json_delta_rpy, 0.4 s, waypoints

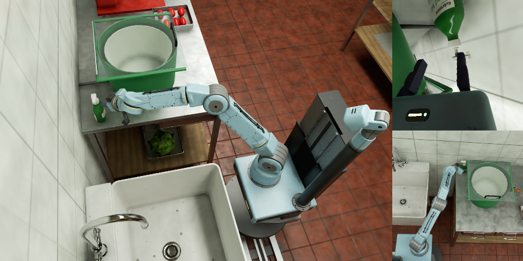R 752 -342 1036, 65 -53 -55, 65 76 4, 58. Base. Camera 606 542 2151, -16 -51 -85, -97 23 5

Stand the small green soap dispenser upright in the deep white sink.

{"arm": {"position": {"x": 15.4, "y": -0.5, "z": -3.6}, "rotation": {"roll": -1.9, "pitch": 1.7, "yaw": 4.3}}, "base": {"forward": 0.0, "left": 0.2, "turn_left": 0.0}}
